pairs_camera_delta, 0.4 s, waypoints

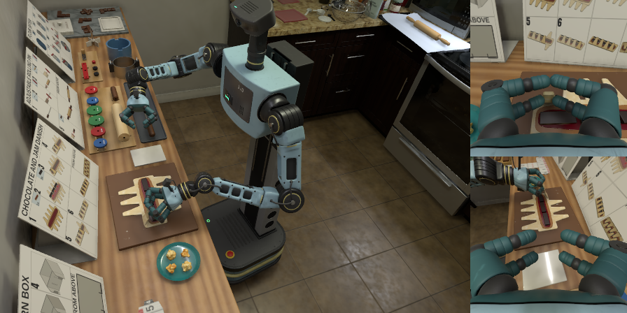R -364 -105 1384, 11 96 -26, -98 6 -18, 29, tips 19 -23 109, 19 23 109, -19 23 109, -19 -23 109. L -306 178 1219, -91 40 -10, -36 -66 66, 0, tips 19 9 106, 19 -5 104, -19 -13 109, -19 13 109. Base. Camera 1076, 8 -72 -69

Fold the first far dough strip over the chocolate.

R: position x=+0 y=+0 z=+0 grip=+1 thumb thumb_x=+0 thumb_y=+0 thumb_z=+0 index index_x=+0 index_y=+0 index_z=+0 middle middle_x=+0 middle_y=+1 middle_z=-1 ring ring_x=+0 ring_y=-1 ring_z=-1 | L: position x=+0 y=+2 z=+3 rotation rx=+0.1 ry=+0.1 rz=-0.1 grip=+4 thumb thumb_x=+0 thumb_y=+3 thumb_z=+2 index index_x=+0 index_y=-5 index_z=+3 middle middle_x=+0 middle_y=+3 middle_z=-2 ring ring_x=+0 ring_y=-3 ring_z=-2 | base forward=+0 left=+0 turn_left=+0.0
